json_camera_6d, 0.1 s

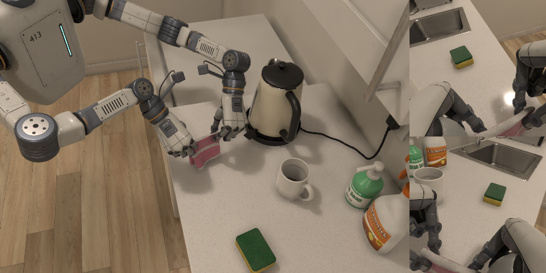R -28 30 992, 40 41 82, 46 69 -56, 1, tips 15 28 124, 18 44 123, 7 44 68, -10 41 60, -22 40 55. L 33 8 1012, -39 69 61, -34 -72 60, 2, tips 17 -27 124, 18 -44 123, 6 -45 63, -10 -43 56, -22 -41 51. Camera 1782, 0 -64 -77
{"right": {"position": [-0.028, 0.030, 0.992], "rotation": [0.796, -0.599, -0.086, 0.457, 0.688, -0.563], "gripper": 0.001, "thumb": [0.015, 0.028, 0.124], "index": [0.018, 0.044, 0.123], "middle": [0.007, 0.044, 0.068], "ring": [-0.010, 0.041, 0.060], "little": [-0.022, 0.040, 0.055]}, "left": {"position": [0.033, 0.008, 1.012], "rotation": [-0.857, -0.023, -0.515, -0.341, -0.724, 0.600], "gripper": 0.002, "thumb": [0.017, -0.027, 0.124], "index": [0.018, -0.044, 0.123], "middle": [0.006, -0.045, 0.063], "ring": [-0.010, -0.043, 0.056], "little": [-0.022, -0.041, 0.051]}}

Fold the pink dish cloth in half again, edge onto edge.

{"right": {"position": [-0.028, 0.029, 0.993], "rotation": [0.796, -0.599, -0.088, 0.455, 0.688, -0.566], "gripper": 0.000, "thumb": [0.015, 0.030, 0.124], "index": [0.018, 0.042, 0.123], "middle": [0.007, 0.044, 0.067], "ring": [-0.010, 0.041, 0.060], "little": [-0.021, 0.040, 0.055]}, "left": {"position": [0.033, 0.007, 1.013], "rotation": [-0.858, -0.022, -0.514, -0.342, -0.722, 0.602], "gripper": 0.000, "thumb": [0.016, -0.032, 0.123], "index": [0.018, -0.039, 0.121], "middle": [0.006, -0.045, 0.063], "ring": [-0.010, -0.042, 0.056], "little": [-0.021, -0.041, 0.052]}}
